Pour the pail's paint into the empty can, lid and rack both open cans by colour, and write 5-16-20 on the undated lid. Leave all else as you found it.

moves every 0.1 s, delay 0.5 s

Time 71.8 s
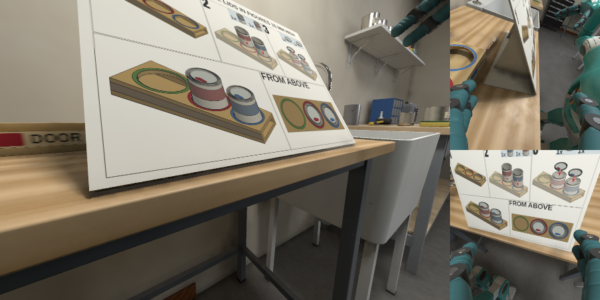C510 R558463304433563540558511580126t500425646i512574647m488574647e630493275 L442465280575553538557475422126t500575645i512426647m488426647e370486212 E468510

hold
R500498500e502497495 L500498500
R500493500e505490486 L500492500e502496502
R501487499e506482480 L500486499e503491503
R501481499501500500500e506476479 L500480499501500501500e503484502
R501476499e507471481 L501475499e503479502
R500471499e507466484 L501470499e503475504
R500474499500500501500e505470488 L500474500e503477501
R500478499e504476490 L500478500e504478498
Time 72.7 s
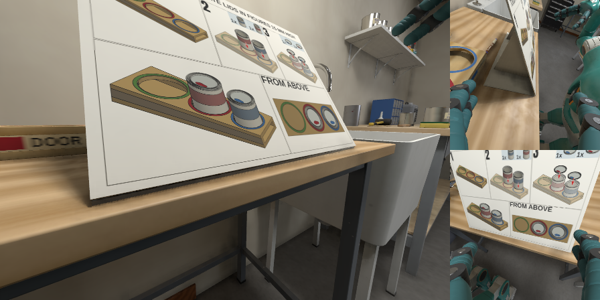C510 R558463304433563540558511580126t500425646i512574647m488574647e631493272 L442465280575553538557475422126t500575645i512426647m488426647e371487212 E468510

R501478500501500501500e504476490 L501477500501500500500e504478497
R501478500e504475491 L501476499e505477497
R501480499e505475492 L500479499e505478496
R500480499e505475493 L500480500e506479496
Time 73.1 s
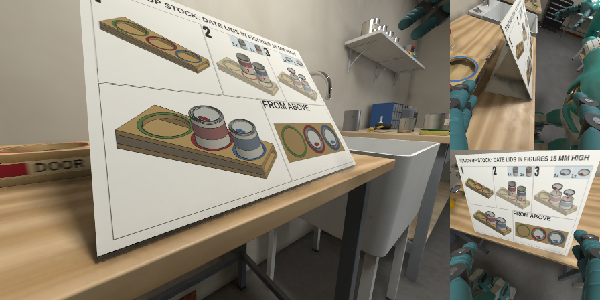C510 R559461303433562541558510581126t500425646i512574647m488574647e635489263 L443463279575554539558477422126t500575645i512426647m488426647e373488213 E468510

R500480499e505475495 L500480500e507478496
R500480499e506475495 L500480499e507477494
R500482499e506477495 L500482500e508479493
R500483500e507476496 L500483500e509480493
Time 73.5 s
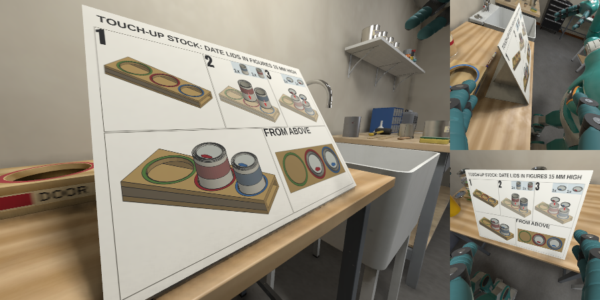C510 R560462301432561541558510581126t500425646i512574647m488574647e638489258 L444464277575553539557477421126t500575645i512426647m488426647e375489210 E468510

R499486501500500499500e507476497 L500487501e511482492
R499491502499500499500e507479498 L499493503499500500500e512486491
R499498503 L498501503498500499500
R499501503499500499500 L498505502
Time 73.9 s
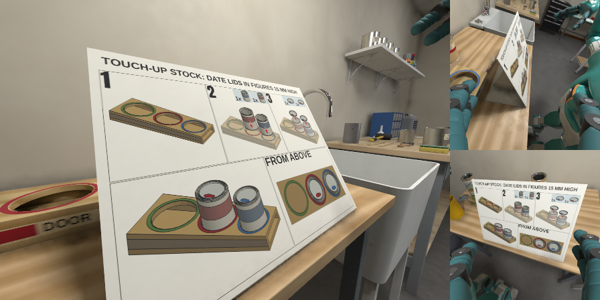C510 R561465300432561541558510581126t500425646i512574647m488574647e641489254 L445466276575553539557477421126t500575645i512426647m488426647e379491207 E468510

R499501501
hold
hold
hold
